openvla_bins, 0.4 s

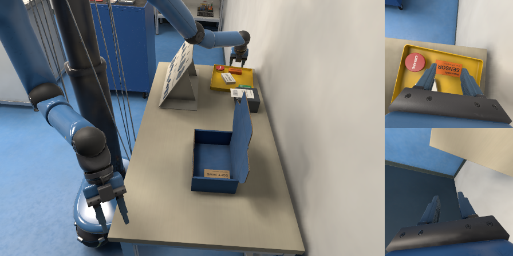R -202 247 675, 23 96 18, 87 -28 39, 44. L 264 -383 1545, 1 37 93, 99 12 -6, 59. Base. Camera 1677, 6 -74 -67

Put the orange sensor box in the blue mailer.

128 128 128 128 128 128 119 128 128 128 128 128 128 254 128 128 128
